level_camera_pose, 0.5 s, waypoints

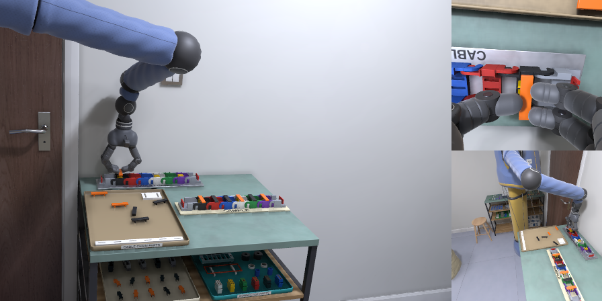R -344 663 1798, -6 100 4, -95 -4 -32, 7, tips 0 -16 159, 15 13 160, -15 13 160. Base. Camera 717, 3 29 96, 100 -10 0
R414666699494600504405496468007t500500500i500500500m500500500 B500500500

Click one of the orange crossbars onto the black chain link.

R414667699493599510405496468000t500505497i500497498m500496498
